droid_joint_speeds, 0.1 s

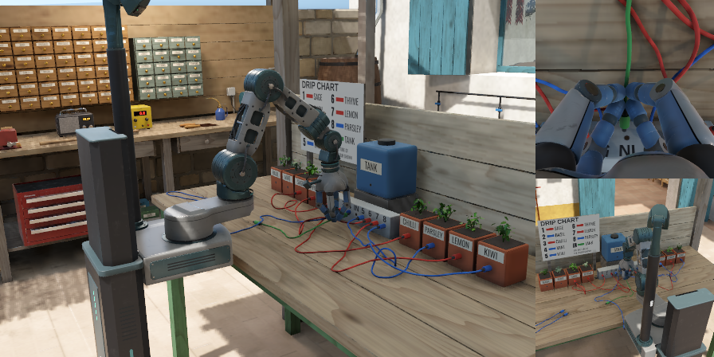R joints -9 13 16 122 -1 37 -49, 574 6 895, 10 0 -100, 70 71 7, 7, tips 0 -12 159, 14 0 159, 0 14 159, -13 0 159. Torso joints 588. Base. Camera -435 -1427 1466, 45 86 -24, 88 -48 -3

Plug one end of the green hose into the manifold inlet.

[0.01, -0.03, 0.15, -0.19, 0.00, 0.04, 0.02, 1.00, 0.000, 0.000, 0.000, 0.000, 0.000, 0.000, 0.000, 0.000, 0.000, 0.000, 0.000, 0.000, 0.000, 0.000, 0.000, 0.00]
